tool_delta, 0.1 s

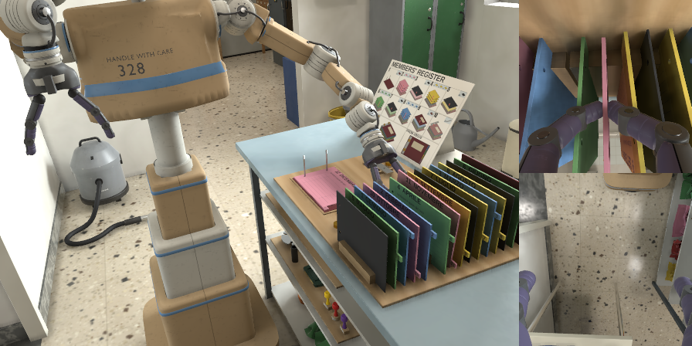R -401 286 771, 0 100 0, 94 0 34, 126, tips 0 -74 146, 0 74 147. L 296 581 943, 24 65 -72, 95 0 32, 0, tips 0 7 145, 0 -7 146. Base. Camera 679, -5 46 89, 99 10 0

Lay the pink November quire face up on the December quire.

R500500500 L477500474500504500500t500487493i500520489 B500500500
